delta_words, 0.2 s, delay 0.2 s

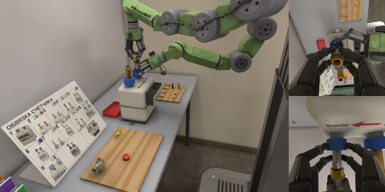R -61 411 1110, -82 48 31, -36 -1 -93, 43, tips 19 -30 145, 18 29 145, -18 17 145, -18 -18 144. L -70 335 1115, 0 100 0, 87 0 -50, 6, tips 19 11 146, 18 -11 146, -18 -13 146, -18 15 146. Base. Camera 1370, -3 46 89, 100 7 0

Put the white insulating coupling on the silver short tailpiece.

R left 1 down 1 away 1 tipaway 0 close 15t500532486i500454477m500460474r500536478 L down 6 close 6t500489495i501518491m501520490r501478490 B500500500
